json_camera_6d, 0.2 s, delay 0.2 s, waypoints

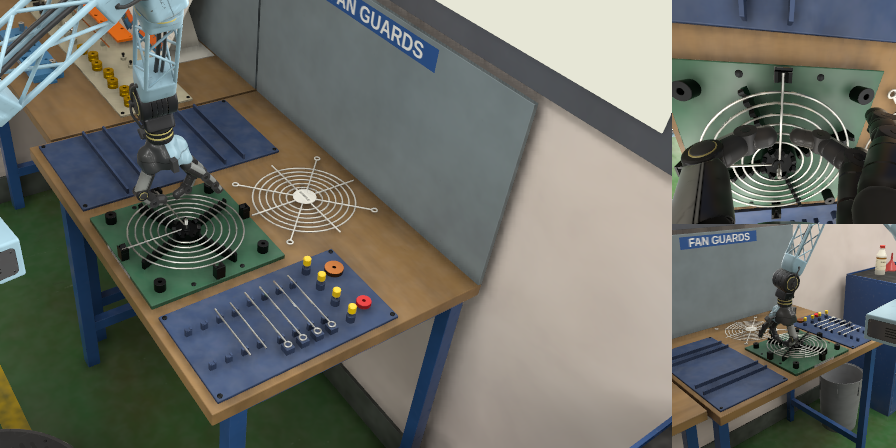R -386 -58 1769, -2 74 67, 81 -38 44, 15, tips 0 -21 158, 30 110 168, 0 17 161, -30 109 168. Camera 1164, 11 -77 -63
{"arm": {"position": [-0.386, -0.058, 1.769], "rotation": [-0.584, -0.553, 0.594, 0.811, -0.380, 0.444], "gripper": 0.015, "thumb": [0.000, -0.021, 0.158], "index": [0.030, 0.110, 0.168], "middle": [0.000, 0.017, 0.161], "ring": [-0.030, 0.109, 0.168]}}

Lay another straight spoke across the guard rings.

{"arm": {"position": [-0.344, -0.056, 1.678], "rotation": [-0.576, -0.565, 0.591, 0.817, -0.377, 0.436], "gripper": 0.018, "thumb": [0.000, -0.022, 0.158], "index": [0.030, 0.124, 0.157], "middle": [0.000, 0.020, 0.161], "ring": [-0.030, 0.123, 0.158]}}
